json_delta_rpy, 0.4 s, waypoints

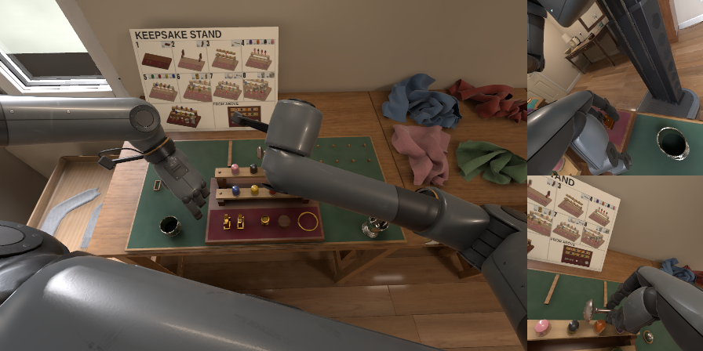R 474 72 171, -3 21 -98, 98 -18 -7, 0, tips 16 37 124, 24 54 126, 6 44 67, -13 41 60. L 324 247 101, 0 -1 -100, 44 90 0, 36, tips 16 -10 123, 27 -82 125, 6 -43 75, -13 -40 67. Base. Head 14 58. Camera 117 17 635, 51 13 -85, 24 -97 0

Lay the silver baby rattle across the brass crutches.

{"right": {"position": {"x": -109.8, "y": 48.5, "z": -3.0}, "rotation": {"roll": -0.2, "pitch": 0.7, "yaw": 3.3}, "thumb": {"thumb_x": 1.6, "thumb_y": 6.4, "thumb_z": -1.5}, "index": {"index_x": -1.0, "index_y": -7.6, "index_z": -2.9}, "middle": {"middle_x": 0.0, "middle_y": 0.0, "middle_z": -0.1}, "ring": {"ring_x": 0.1, "ring_y": 0.0, "ring_z": -0.1}}, "left": {"position": {"x": -39.2, "y": 53.9, "z": -24.5}, "rotation": {"roll": 0.2, "pitch": 0.0, "yaw": 1.0}, "thumb": {"thumb_x": 0.1, "thumb_y": 0.0, "thumb_z": 0.0}, "index": {"index_x": -0.1, "index_y": -0.2, "index_z": 0.0}, "middle": {"middle_x": 0.0, "middle_y": 0.0, "middle_z": 0.1}, "ring": {"ring_x": -0.1, "ring_y": 0.0, "ring_z": 0.1}}}
